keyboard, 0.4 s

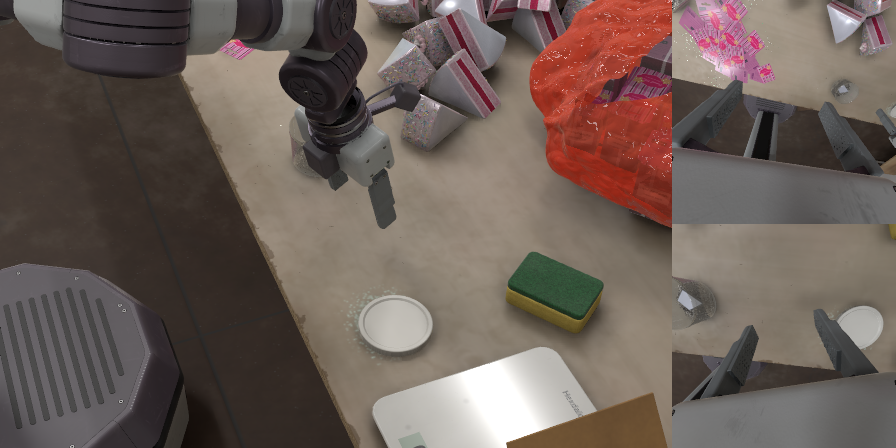R 26 882 932, 18 97 16, 65 1 -76, 74. L -72 673 1328, 0 100 0, 36 0 -93, 104. Camera 964, 0 70 71, 100 1 0

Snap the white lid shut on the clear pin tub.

R> d23 f17 s75 i1 e16 l2 z18
